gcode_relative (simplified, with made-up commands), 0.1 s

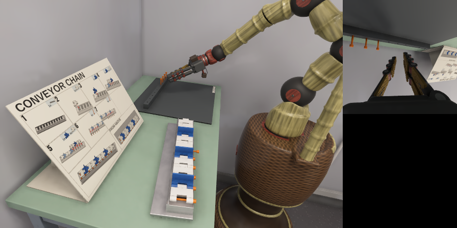R 617 -67 116, 78 40 -47, -49 87 -7, 22. Camera 310 915 485, 24 -83 -51, -95 -32 6

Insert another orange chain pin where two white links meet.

G91 G1 X8.8 Y-15.0 Z-3.2 A1.7 B-1.3 C-3.3 S22.4
